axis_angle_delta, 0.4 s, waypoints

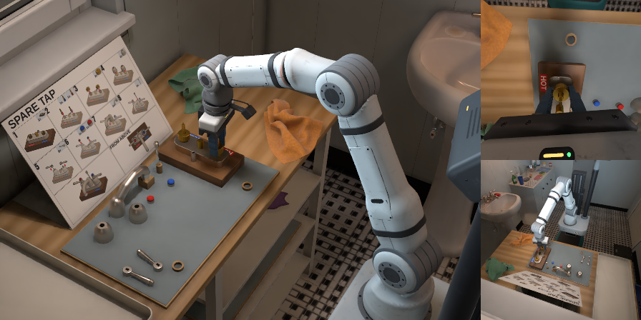R 602 -93 89, 1 0 -100, -16 99 0, 31. Base. Camera -123 968 1215, 39 -63 -67, -84 -54 1

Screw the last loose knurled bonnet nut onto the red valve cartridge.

position: 0.1 0.1 -0.1; rotation: -0.03 -0.01 -1.00 5.1; gripper: 4.6
base: 0.0 0.0 0.0
